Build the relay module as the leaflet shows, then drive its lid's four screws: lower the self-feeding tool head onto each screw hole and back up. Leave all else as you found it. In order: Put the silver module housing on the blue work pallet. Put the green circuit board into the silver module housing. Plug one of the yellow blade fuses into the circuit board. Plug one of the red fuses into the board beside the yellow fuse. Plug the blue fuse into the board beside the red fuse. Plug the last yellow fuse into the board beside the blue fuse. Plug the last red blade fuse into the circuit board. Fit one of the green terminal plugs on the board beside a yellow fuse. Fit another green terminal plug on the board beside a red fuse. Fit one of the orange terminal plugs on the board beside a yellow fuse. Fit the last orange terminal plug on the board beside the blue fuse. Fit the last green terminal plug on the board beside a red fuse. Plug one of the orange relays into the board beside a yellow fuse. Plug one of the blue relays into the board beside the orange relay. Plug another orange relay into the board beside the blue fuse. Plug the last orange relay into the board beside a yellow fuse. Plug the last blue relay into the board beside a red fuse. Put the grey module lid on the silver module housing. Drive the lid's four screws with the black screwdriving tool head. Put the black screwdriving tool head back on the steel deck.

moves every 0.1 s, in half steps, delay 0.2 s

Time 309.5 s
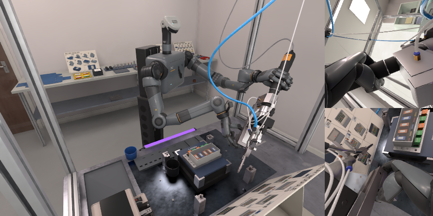C528 R599635419586543473449568447061t514514623i528592624m506591625r486543556e493635467 L639570428570533436521576562000t517469621i524452623m506453621r487454619e600603557

R523504544497468504500 L504508590502468504500e499526546
R520504539498466505500 L503508587500466504500e493526538
R518502534497466506500 L497510581499466507500e487528527
R515506528497466506500 L493514573500464509500e484528517
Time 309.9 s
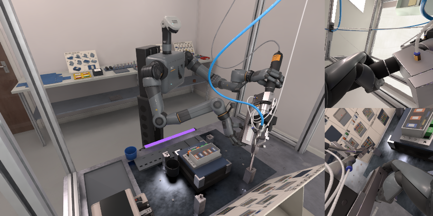C528 R606639428590544493462568437061t514514623i528592624m506591625r486543556e493636470 L643574446581534453506576565000t517469621i524452623m506453621r487454619e600609568

R514508527499466507500 L492516567500464509500
R514500522497468506500 L491514565500464509500
R508498520495468507500 L484512565498466510500
R506496520494468510500 L482512564497466511500
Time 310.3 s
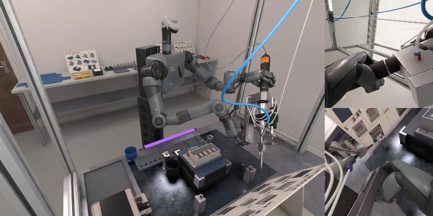C528 R611643434587548516476566429061t514514623i528592624m506591625r486543556e492635466 L645580462589537474487576563000t517469621i524453623m506453621r487454619e596615573

R507496517493468508500 L480512560498466513500
R508498516493470508500 L480512556498468513500
R507498514493474508500e511482474 L479512547498472510500
R504494512495478507500e509484477 L481506537497478508500
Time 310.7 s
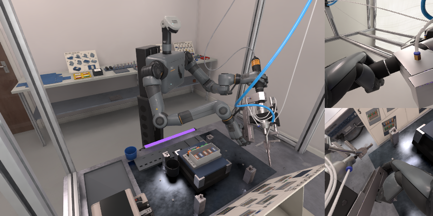C528 R614646439577553535491563423061t514514623i528592625m506591625r486543556e494632462 L644586476590543497466576556000t517468621i524453623m506453621r487454619e591621573

R500492509496484505500e508488485 L481502528497482508500
R498488505495490503500 L482496521498488505500
R496486505 L483490511499494503500
L487488505
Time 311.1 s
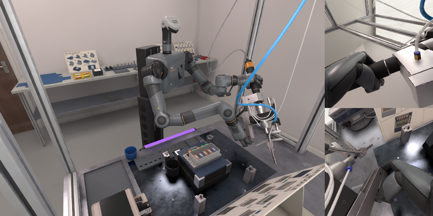C528 R616649441567558547502562422061t514514623i528592625m506591625r486543556e497629458 L642591484587548512453574547000t517468621i524453623m506453621r487454619e588623572

hold
hold
R494486505
hold
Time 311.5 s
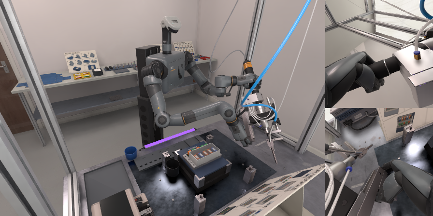C528 R616649441565558548503562421061t513514623i528592625m506591625r486543556e497629457 L642591485586548514451574546000t517468621i524453623m506453621r487454619e587624571

hold
hold
hold
hold
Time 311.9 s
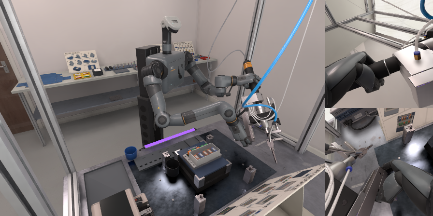C528 R616649441565558548503562422061t513514623i528592624m506591625r486543556e497629457 L642591485587548514451574546000t517468621i524453623m506453621r487454619e587624571

hold
hold
hold
hold
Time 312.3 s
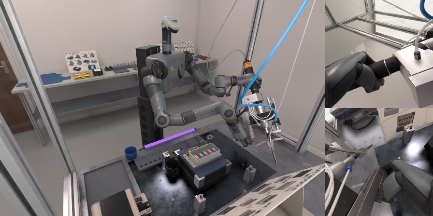C528 R616649441565558548503562422061t513514623i528592624m506591625r486543556e497629457 L642591485587548514451574546000t517468621i524453623m506453621r487454619e587624571

hold
hold
hold
hold
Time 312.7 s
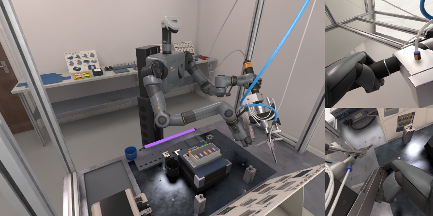C528 R617649441565558548503562422061t513514623i528592624m506591625r486543556e497629457 L642591485587548514451574546000t517468621i524453623m506453621r487454619e587624571

hold
R495484503494496501500 L489492510497496504500
R496484500493492504500 L490496515495492507500
R499484498492488506500 L490500519494490510500
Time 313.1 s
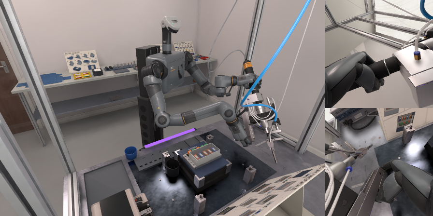C528 R617649441565558549503562422061t513514623i528592624m506591625r486543556e497629457 L642591485586548514451574546000t517468621i524453623m506453621r487454619e587624571

R502486499489486510500 L491504521492486511500
R504486498488484511500 L492512527491482514500
R506486495486480512500 L491518530490480516500
R510486493485476515500 L490524532487476518500
